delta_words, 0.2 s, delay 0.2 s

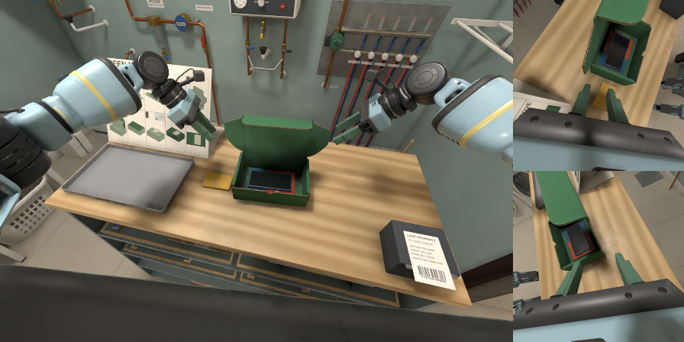R 233 370 467, -63 75 17, 36 9 93, 60. L -135 388 491, 56 83 -4, 2 -6 -100, 30. Base. Head 6 49. Camera 1414, 0 75 66, 100 0 0

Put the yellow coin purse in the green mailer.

R up 1 tipaway 0 L left 1 down 48 near 43 tipaway 4 cw 8 tipleft 24 open 50
